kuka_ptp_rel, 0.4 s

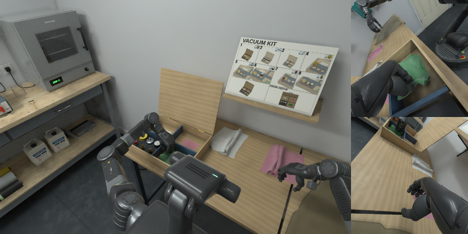R joints 93 46 -69 79 105 -76 -38, 580 -206 123, 0 -1 -100, 34 94 -1, 47, tips 15 16 124, 21 78 126, 4 78 125, -13 79 122, -27 81 109. L joints 73 66 -53 75 113 -95 -80, 481 406 54, 0 0 -100, 0 100 0, 0, tips 14 -36 125, 20 -50 125, 4 -50 126, -13 -47 122, -27 -49 109. Torso joints 187. Base. Camera -95 -133 903, 62 50 -60, 59 -81 -6

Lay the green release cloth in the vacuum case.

L: PTP_REL {A1 -1.84, A2 0.06, A3 -0.10, A4 -0.28, A5 -0.18, A6 1.40, A7 -1.46}
